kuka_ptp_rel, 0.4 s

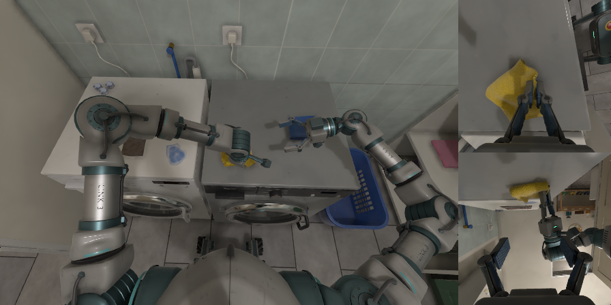R joints 76 60 -70 93 -30 66 -78, 504 -172 988, -7 95 -30, -100 -8 0, 90. L joints 121 10 -119 107 96 -55 -22, 458 -37 872, 20 -9 -98, -89 40 -22, 5. Torso joints 273. Base. Head 2 61. Camera 119 -2 1558, 49 2 -87, 3 -100 0

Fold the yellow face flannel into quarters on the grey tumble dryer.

R: PTP_REL {A1 0.06, A2 -0.20, A3 -0.04, A4 0.73, A5 -0.28, A6 -0.79, A7 0.52}
L: PTP_REL {A1 1.68, A2 1.12, A3 0.88, A4 1.07, A5 0.20, A6 -0.20, A7 5.74}
L: GRIP(5.1)
